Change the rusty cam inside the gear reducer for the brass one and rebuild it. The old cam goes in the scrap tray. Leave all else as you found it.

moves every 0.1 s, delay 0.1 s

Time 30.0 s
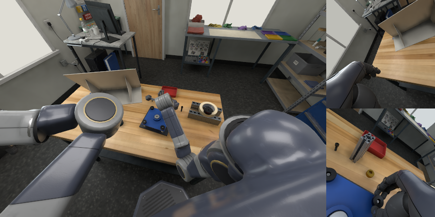C549 R509642365500600500531500595020t516527624i524562625m506563625r490541558l479540553e528632281 L386578292500600500550500414096t515512623i521394624m504394625r487393622l472396602e463553289 E470550

R500500499500446500500
R500500499500446501500
R500500500500445501500r500501499l500501499
R500500500500445501500
R500500499500445501500
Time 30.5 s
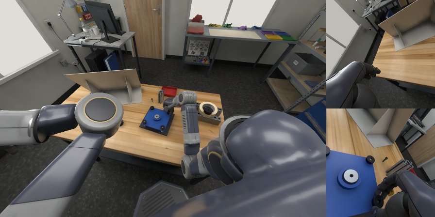C549 R509642365500600500435500576020t516527624i524562625m506563625r490542556l478541551e532632281 L386578292500600500550500414096t515512623i521394624m504394625r487393622l472396602e463553289 E470550

R500500499500445500500
R500500500500446500500
R500499500499456501500
R500499500499466500500
R499499500500471500500e514488523
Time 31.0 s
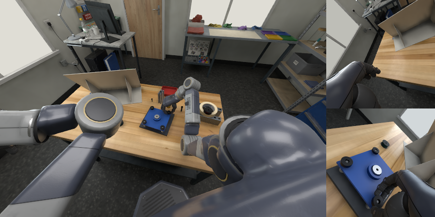C549 R508642365500600501400500494020t516527624i524562625m506562625r490542556l478541551e532625301 L386578292500600500550500414096t515512623i521394624m504394625r487393622l472396602e463553289 E470550

R499499500500472500500t498517495m500494497r499501500e531487523
R500499500499470500500e539482526
R500499499499468500500e538476529
R500500499500466500500e533470530
R500500499500462500500e527462534
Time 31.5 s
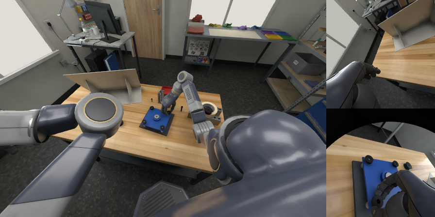C549 R508642364500600501420500440020t517527624i524562625m506562625r490543556l478541551e547617314 L386578292500600500550500414096t515512623i521394624m504394625r487393622l472396602e463553289 E470550

R500500499499457499500t496517495m500495498e519454538
R501500500499463499500e509458532
R501499500499481500500
hold
hold
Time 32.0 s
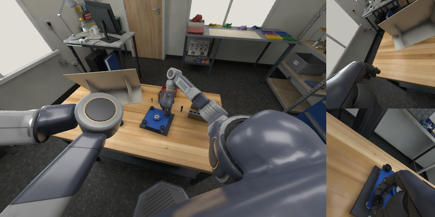C549 R509642364499600500464500407020t514527624i524562625m506563625r490543556l478541551e556599329 L386578292500600500550500414096t515512623i521394624m504394625r487393622l472396602e463553289 E470550

R499500499500501499500t499513496i499494498m500495498e501496502
R499500499500504499500t500505499i499498499m500498499e505495502
R499499500500513500500t500499500i500501500m500501500e512497498
R499499500500524500500t500498500i500502500m500502500e519501492
R500500499500539499500t500497500i500503500m500503500
